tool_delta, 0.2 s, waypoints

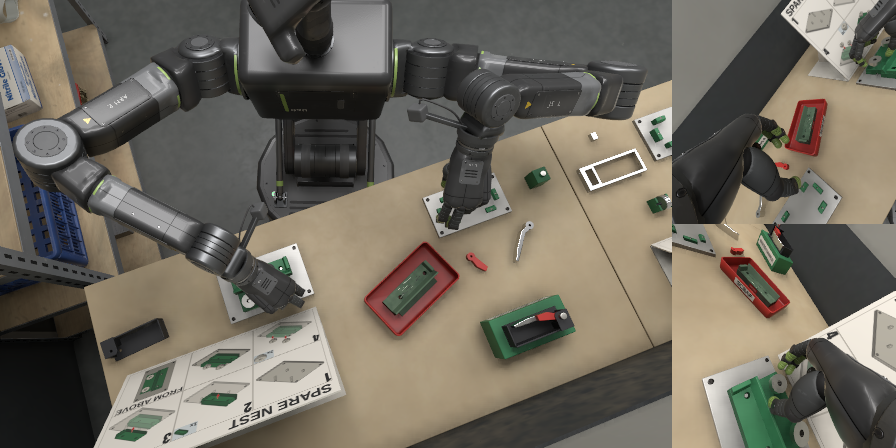R -111 949 92, 0 100 0, 84 0 -54, 42, tips 15 18 125, 24 75 125, 7 75 125, -10 41 66, -21 39 59. L 205 817 241, 0 100 0, 9 0 100, 52, tips 15 -13 124, 23 -80 125, 6 -81 125, -10 -41 66, -21 -39 59. Base. Camera 1009, 0 97 23, 100 0 0

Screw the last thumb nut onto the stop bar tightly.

R500499501500500458500t500500500i500500500m500500500r500500500l501500500 L500500501500500500499t500501500i500500500m500500500r500500500l500500500 B500500500
